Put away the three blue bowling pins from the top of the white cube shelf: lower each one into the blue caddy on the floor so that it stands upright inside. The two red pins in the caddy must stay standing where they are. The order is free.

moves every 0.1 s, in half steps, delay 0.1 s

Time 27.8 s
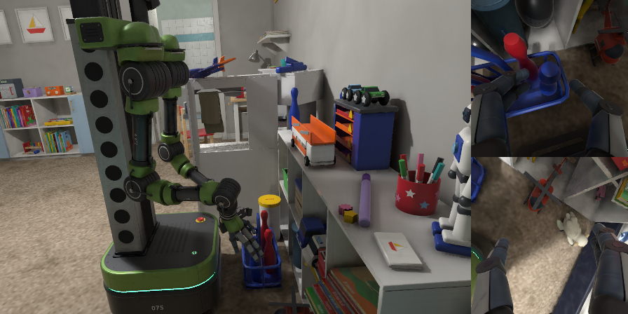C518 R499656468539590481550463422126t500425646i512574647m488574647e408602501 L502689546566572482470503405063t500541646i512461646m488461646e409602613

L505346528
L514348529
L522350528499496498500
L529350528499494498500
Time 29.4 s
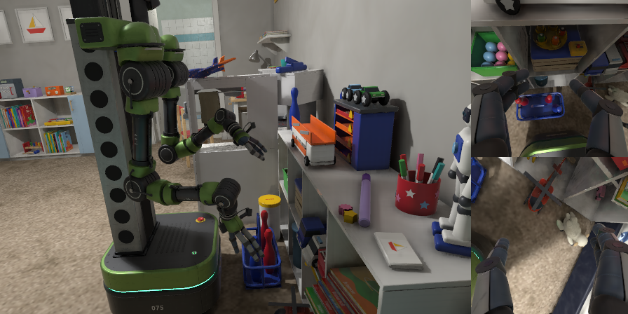C518 R499656468538590481550463422126t500425646i512574647m488574647e408602501 L522596562572568492487502401063t500541646i512461646m488461646e415604606

L567364528499486496500
L574366530499486496500
L578370531499486496500
L583374533501488496500
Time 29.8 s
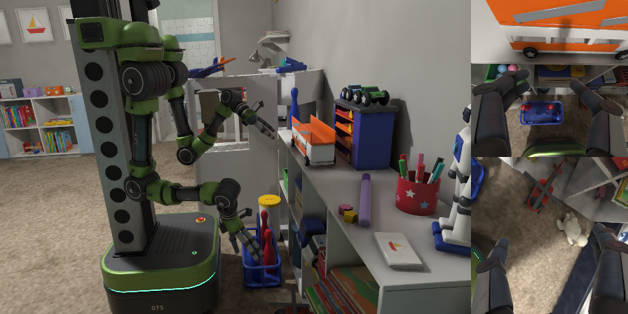C518 R499656468538590481550463422126t500425646i512574647m488574647e408602501 L533575567574567497495501400063t500541646i512461646m488461646e439603599

L588380536501488496500
L595386537501488496500
L605394540499490496500
L612404542499490496500
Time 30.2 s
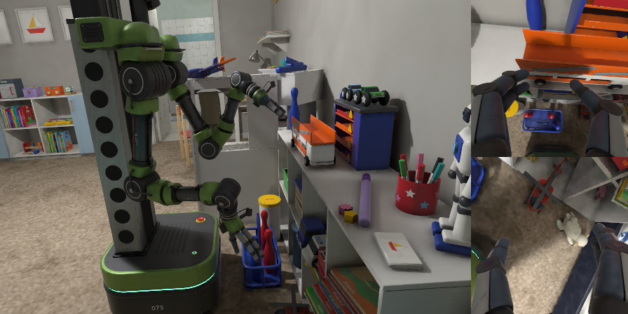C518 R499656468538590481550463422126t500425646i512574647m488574647e408602501 L547556572575566502501501400063t500541646i512461646m488461646e466595596

L619414544499492496500
L624426547499494496500
L629436549
L632452548
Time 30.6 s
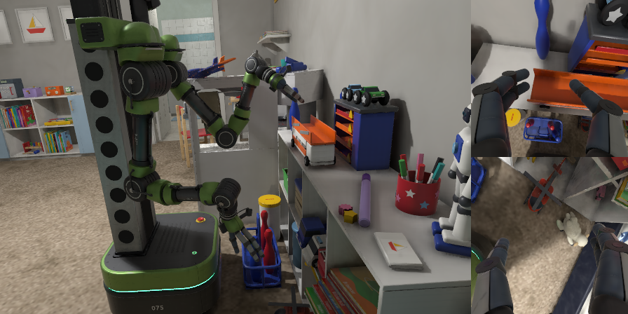C518 R499656468538590481550463422126t500425646i512574647m488574647e408602501 L566542578576565505506500400063t500541646i512461646m488461646e485583597

L629468545
L618486538
L603500530
L579512522
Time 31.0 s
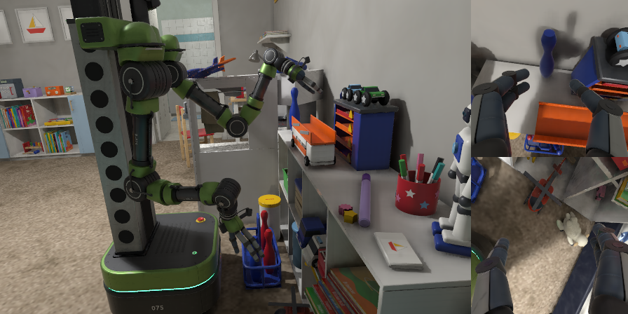C518 R499656468538590481550463422126t500425646i512574647m488574647e408602501 L587536585576565505507500400063t500541646i512461646m488461646e497572601

L558518514
L532516508
hold
hold
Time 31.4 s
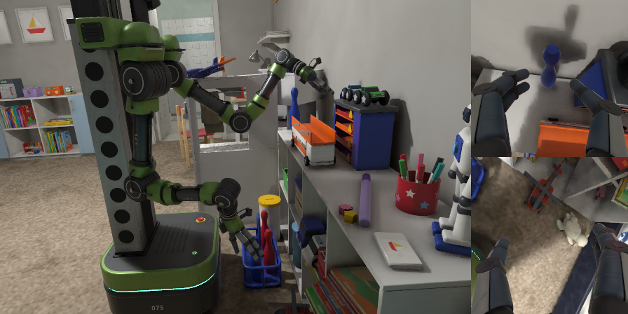C518 R499656468538590481550463422126t500425646i512574647m488574647e408602501 L598538588576564505507500400063t500541646i512461646m488461646e500568603

hold
L502502499
L515512499
L530526500
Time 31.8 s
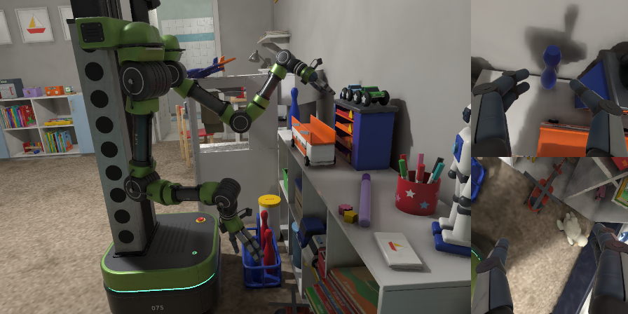C518 R499656468538590481550463422126t500425646i512574647m488574647e408602501 L599538588577564505507500400063t500541646i512461646m488461646e500569603

L549544502500498500500
L563554504
L565556505
L561552505
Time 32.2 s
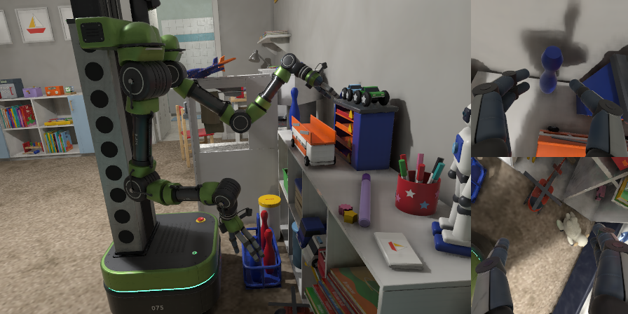C518 R499656468538590481550463422126t500425646i512574647m488574647e408602501 L606544588576564506507500400063t500541646i512461646m488461646e500568603

L548542505
L535532505
L520518504
hold
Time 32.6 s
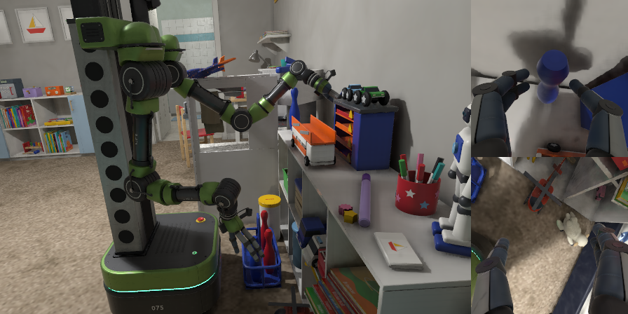C518 R499656468538590481550463422126t500425646i512574647m488574647e408602501 L614552588576564506507500400063t500541646i512461646m488461646e501567603

hold
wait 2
Lt500492500i500508501m500508501
Lt500488500i500512501m500512501
Lt500488500i500512500m500512500
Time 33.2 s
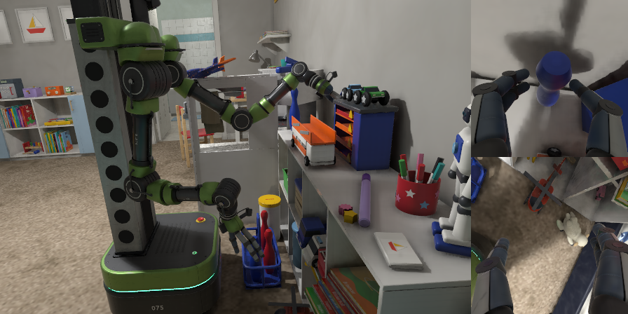C518 R499656468538590481550463422126t500425646i512574647m488574647e408602502 L616553589577564506507500400060t500540646i512462646m488462646e501567603

Lt500488500i500512500m500513500
Lt500494500i500505500m500505500
Lt500494498i500505499m500505499
Lt500496500i500503500m500504500
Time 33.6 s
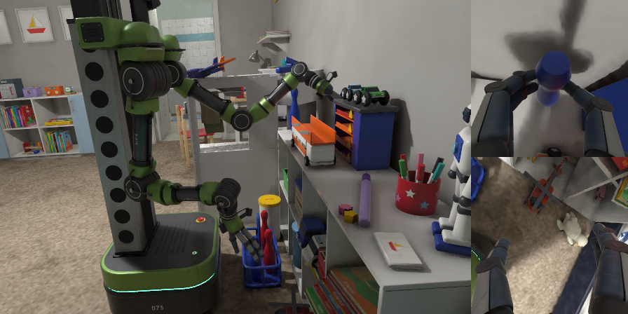C518 R499656468538590481550463422126t500425646i512574647m488574647e408602501 L616553589577564506507500400032t500525646i512476647m488476647e501567603

Lt500495500i500505500m500505500
Lt500501501
Lt500496499i500504499m500504499
Lt500489496i500508497m500508497
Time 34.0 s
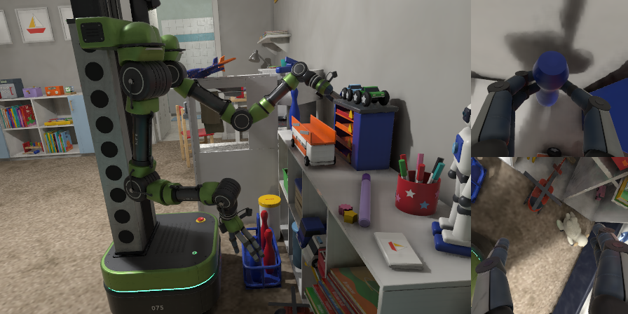C518 R499656468538590481550463422126t500425646i512574647m488574647e408602501 L616553589577564506507500400027t500523646i512478647m488479647e501567603

Lt500484494i500509496m500509496
L498488501500498500500t500487495i500508497
L494470502500494500500t500487495i500510497m500510497
L481450513500490500500t500486496i500511497m500512497
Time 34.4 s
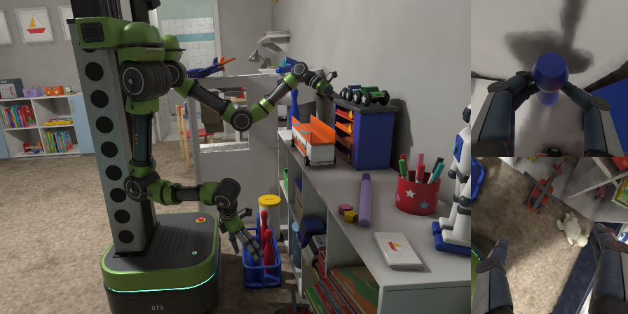C518 R499656468538590481550463422126t500425646i512574647m488574647e408602501 L616553589576564506508500400024t500521645i512479646m488480646e501567603

L457436529500486500500t500485495i500513496m500513496
L428440548500484500500
L400456561500482500500t500486495
L383472565500482500500i500512497
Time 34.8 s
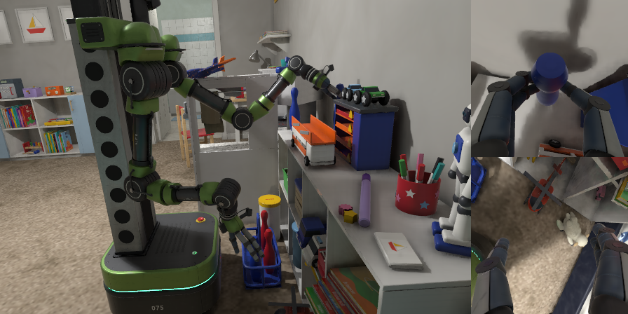C518 R499656468538590481550463422126t500425646i512574647m488574647e408602502 L611545592576564511514500401024t500520645i512479646m488480647e501566603

L371482563500482500500
L362486555500486500500
L358486548t500487495i500511496m500512496
L355490541t500488496i500511497
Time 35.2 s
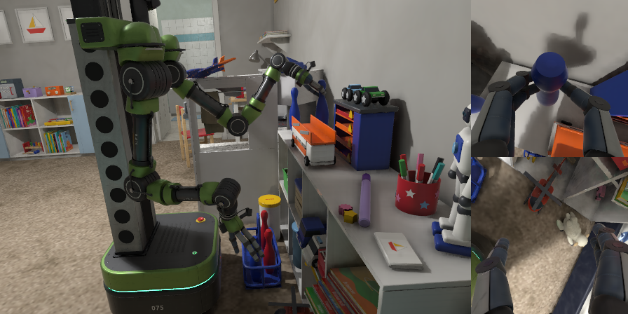C518 R499656468538590481550463422126t500425646i512574647m488574647e408602502 L592541603575564518523500403024t500520645i512479647m488480647e495574607

L354494537501502502500
L353504529501508504500
L353514522501514504500m500511497
L357534515501520504500
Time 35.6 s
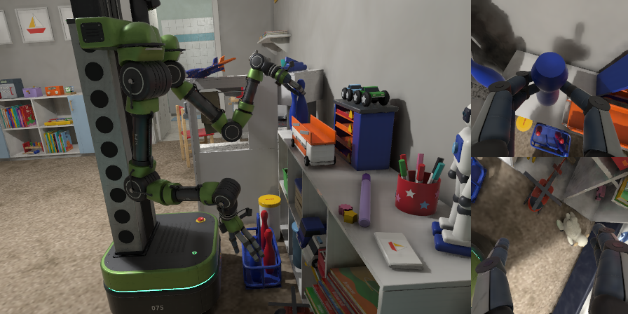C518 R499656468538590481550463422126t500425646i512574647m488574647e408602501 L570540609575564518523500403024t500520645i512479647m488480647e487582611

L363554508501522504500
L375574498501526504500
L387592492501528504500
L402608485501530504500t500489497i500510497
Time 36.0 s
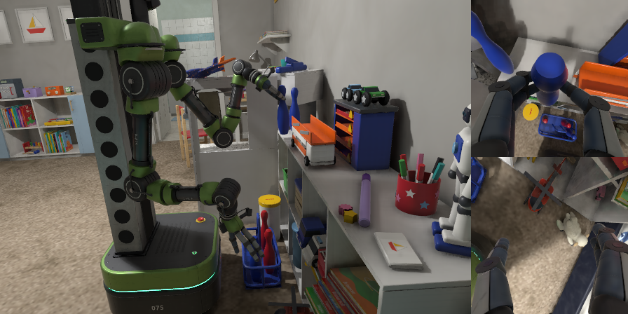C518 R499656468538590481550463422126t500425646i512574647m488574647e408602501 L548547611576564510512501401024t500520645i512479647m488479647e473590615

L415620480499532503500
L426626476499532503500
L434628474499534503500m500510497
L440630472501534502500
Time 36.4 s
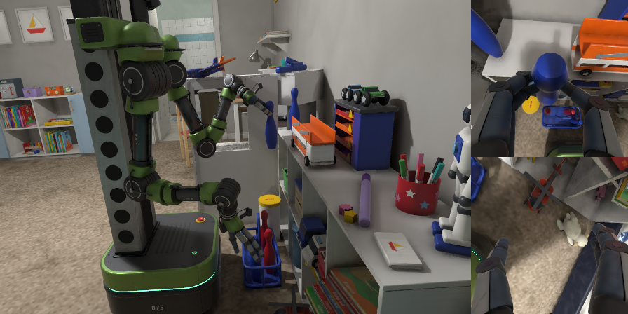C518 R499656468538590481550463422126t500425646i512574647m488574647e408602501 L534565609576565498496501400024t500521645i512479647m488480647e450601612

L444634471501534502500
L448636471501534502500t500490496i500509497m500509497
L452636470501532502500
L452636470501532502500t500490497i500508497
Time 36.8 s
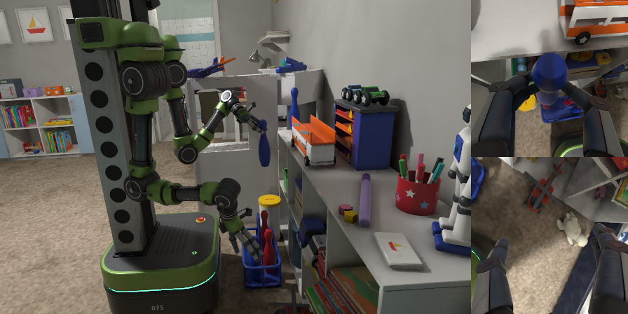C518 R499656468538590481550463422126t500425646i512574647m488574647e408602501 L525586604573566484477502403024t500521645i512479647m488480647e428604604

L451634468501530502500i500509497
L443628469501528502500t500488496i500510497m500510497
L432618473501524502500
L430606480501518502500
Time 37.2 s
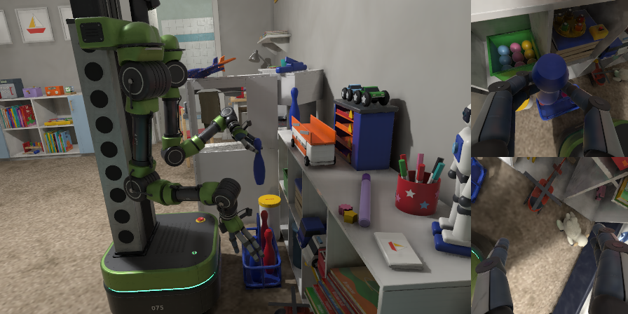C518 R499656468538590481550463422126t500425646i512574647m488574647e408602501 L517607599569566472461502408024t500521645i512480646m488480647e414603597

L435594488501514502500
L452582495501510502500
L473568501
L488550502500504500500
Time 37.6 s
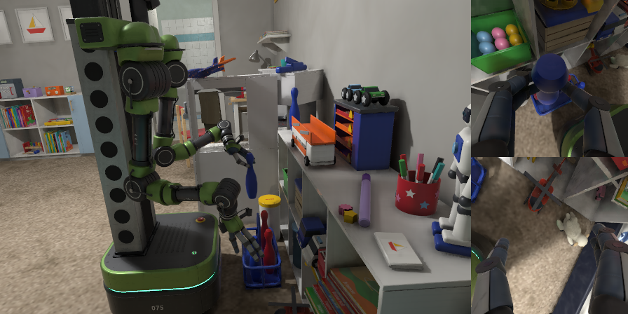C518 R499656468539590481550463422126t500425646i512574647m488574647e408602501 L507623597566567466453501412024t500521645i512480646m488480647e404601591

hold
hold
L498504501
hold
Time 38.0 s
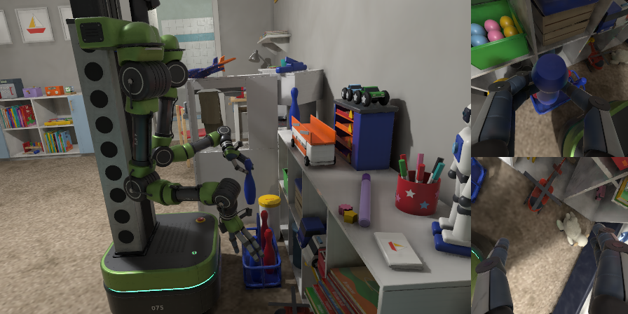C518 R499656468538590481550463422126t500425646i512574647m488574647e408602501 L506629597566567465452501413024t500521645i512480646m488480647e403601590

hold
hold
L497522499501500502500
L497550499
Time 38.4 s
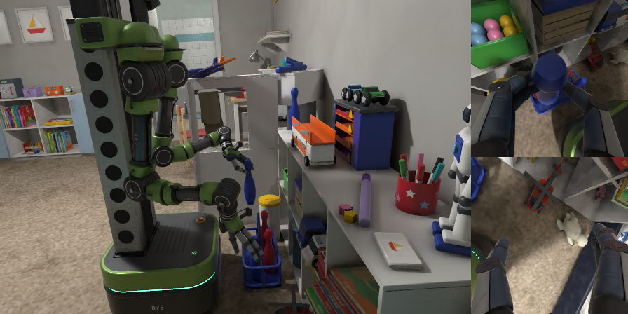C518 R499656468538590481550463422126t500425646i512574647m488574647e408602501 L506630597566567465452501413024t500521645i512480646m488480647e403601590

L495586497503502501500
L494610496
L494626496503502501500
L497634497503500503500
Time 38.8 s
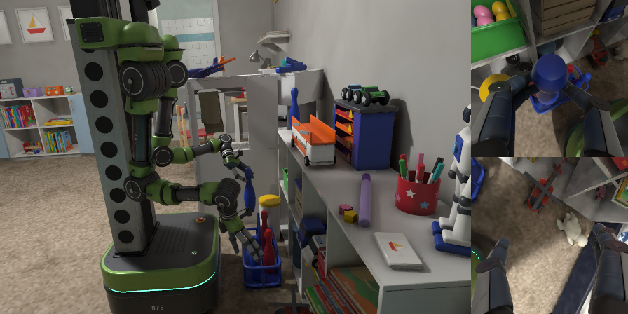C518 R499656468538590481550463422126t500425646i512574647m488574647e408602501 L505643597565568465451502413024t500521645i512480646m488480647e403601590

L502634499
L504632499503500501500
L504626501
L504620501
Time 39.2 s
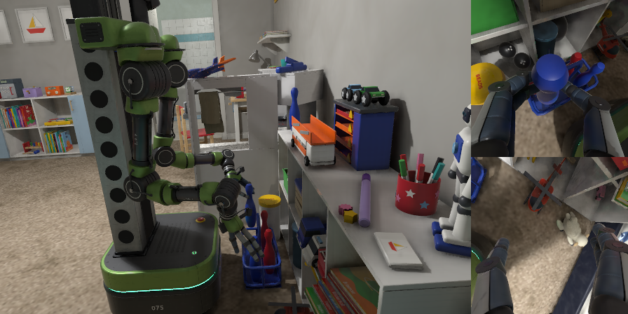C518 R499656468538590481550463422126t500425646i512574647m488574647e408602501 L506664596564568465451502413024t500521645i512480646m488480647e405601592

L504614501
L504608501
L502602499
L500598500
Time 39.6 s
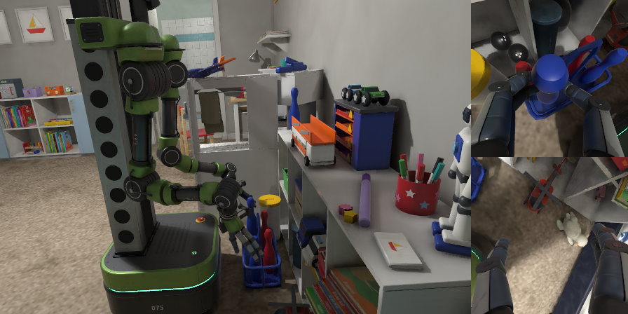C518 R499656468538590481550463422126t500425646i512574647m488574647e408602501 L507683597564568465451502413024t500521645i512480646m488480647e412603595

L500588500
L500580500
L500566500
L498556501
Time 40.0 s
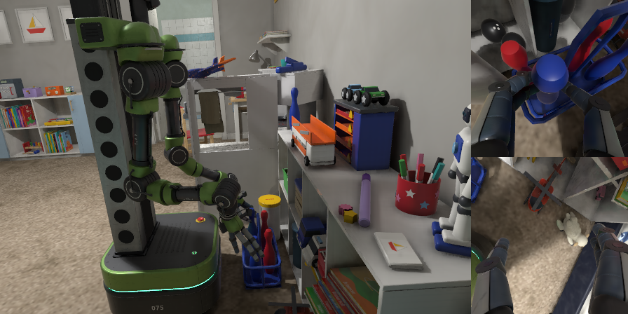C518 R499656468538590481550463422126t500425646i512574647m488574647e408602501 L507697596564568465451502413024t500521645i512480646m488480647e419604599

L498542501
L498532501
hold
L500508500
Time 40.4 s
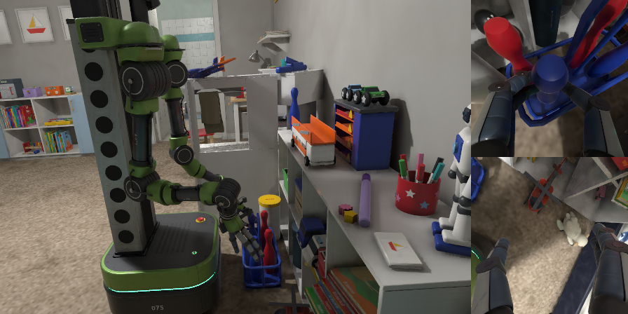C518 R499656468538590481550463422126t500425646i512574647m488574647e408602501 L507704596564568465451502413024t500521645i512480646m488480647e425604602

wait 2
Lm500511496
hold
Lt500491498i500508498m500508498
Lt500497499i500503499m500503499
L498500501t500501500i500499500m500499500
Lt500502500i500498500m500498500
Lt500503500i500496500m500497500
Lt500504500i500495500m500496500
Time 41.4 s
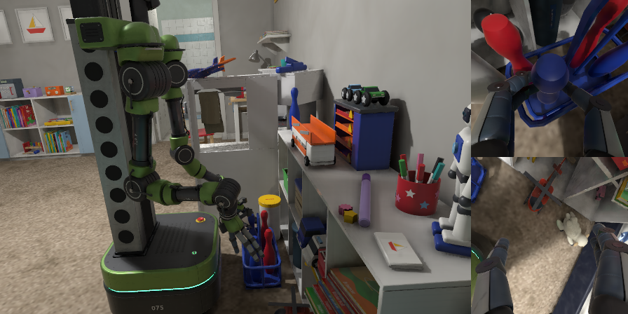C518 R499656468538590481550463422126t500425646i512574647m488574647e408602501 L507704597564569466451503413027t500522645i512478647m488478646e426604603

Lt500512500i500488500m500487500
Lt500516500i500484500m500483500
hold
Lt500508500
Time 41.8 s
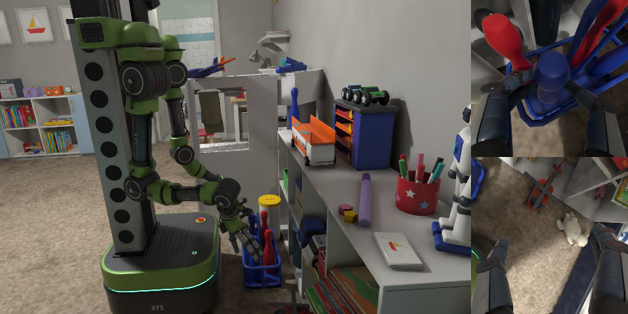C518 R499656468538590481550463422126t500425646i512574647m488574647e408602501 L507704597564569466451502413048t500533645i512468647m488468647e426604603

L498496501
L492480503
L482460510
L470432519
